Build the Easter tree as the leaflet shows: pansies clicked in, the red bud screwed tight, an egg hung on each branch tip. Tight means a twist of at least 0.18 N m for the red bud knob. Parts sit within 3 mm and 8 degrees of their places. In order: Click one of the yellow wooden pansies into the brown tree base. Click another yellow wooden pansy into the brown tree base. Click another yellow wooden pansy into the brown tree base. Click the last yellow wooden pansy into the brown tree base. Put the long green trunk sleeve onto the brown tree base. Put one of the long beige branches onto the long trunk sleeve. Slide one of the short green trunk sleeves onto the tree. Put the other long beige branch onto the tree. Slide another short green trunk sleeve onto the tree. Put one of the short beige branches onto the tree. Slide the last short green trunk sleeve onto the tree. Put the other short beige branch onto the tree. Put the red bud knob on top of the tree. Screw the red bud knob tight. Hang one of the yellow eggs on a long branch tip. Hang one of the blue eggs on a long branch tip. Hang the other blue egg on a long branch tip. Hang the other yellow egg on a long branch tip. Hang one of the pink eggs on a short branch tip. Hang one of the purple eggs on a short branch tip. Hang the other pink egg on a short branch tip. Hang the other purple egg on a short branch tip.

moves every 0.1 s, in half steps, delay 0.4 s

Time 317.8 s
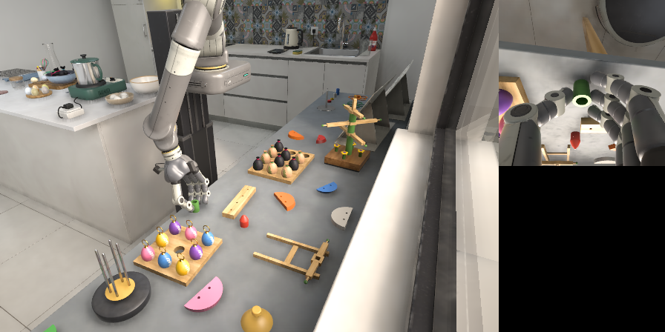C529 R444659475527596492542496591025t500475675i530521678m500523678r470522678e469504487

Rm500496499r500499500
Ri500499500m500495499r500499500
hold
hold
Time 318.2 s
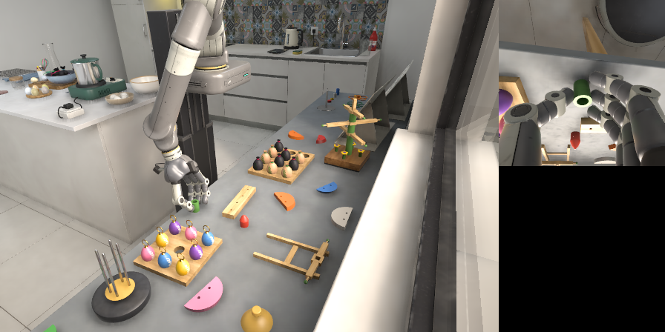C529 R444659475527596492542496591023t500477675i530519677m500523678r470520677e469504487

Rr500499500
R500498500
R500496500
R501492502
R501488502
R500484500
R499482498
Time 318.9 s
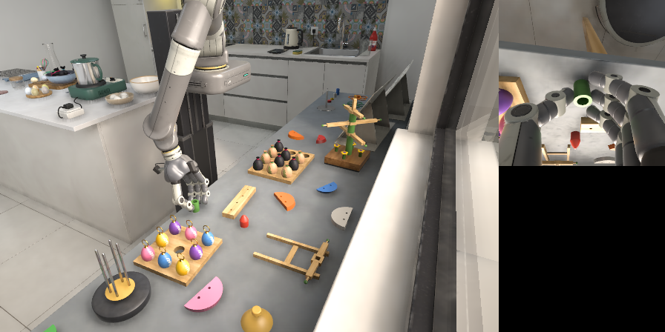C529 R444659475527596492542496591023t500477675i530518677m500523678r470519677e469504487

R500480500
R501480502
R500486500
hold
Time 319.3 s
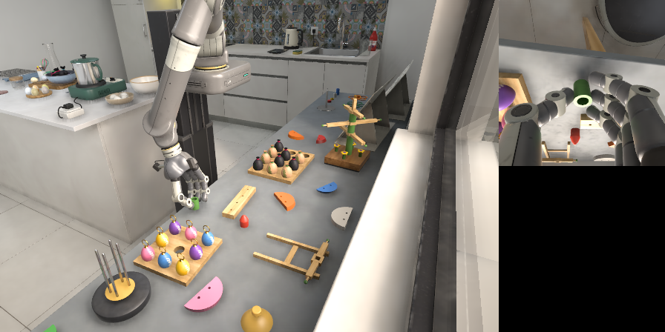C529 R444655475527596492542496591023t500477675i530518677m500523678r470519677e469501489

R500500500
hold
hold
R502494499
